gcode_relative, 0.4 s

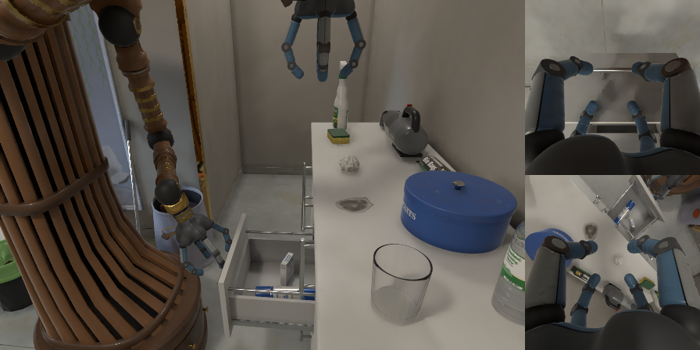R 726 -69 773, 0 0 -100, 0 100 0, 80, tips 0 -50 179, 49 0 179, 0 50 179, -50 0 179. L 389 -7 157, 42 0 -91, -64 71 -30, 98, tips 0 59 179, 59 0 178, 0 -59 179, -59 0 179. Camera 693 -839 869, -13 90 -42, 99 13 -4

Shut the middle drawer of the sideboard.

T1 G91 G1 X0.0 Y0.0 Z0.0 A0.0 B0.0 C0.0 S79.6
T2 G91 G1 X36.3 Y1.3 Z-1.1 A0.0 B-1.2 C0.5 S97.6
T2 M100 (ring) -1.0 -1.4 -0.2
